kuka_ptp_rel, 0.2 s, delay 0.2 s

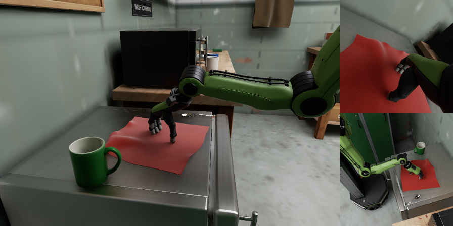R joints 11 22 89 -68 36, 539 -357 15, 1 -1 -100, 83 -56 2, 70, tips 15 4 124, 21 89 125, 4 89 125, -13 90 122. Torso joints 799. Camera 389 282 354, 18 -91 -37, -98 -19 -2

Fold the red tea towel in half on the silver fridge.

PTP_REL {A1 -2.16, A2 0.48, A3 2.80, A4 -1.24, A5 0.28}
GRIP(71.3)
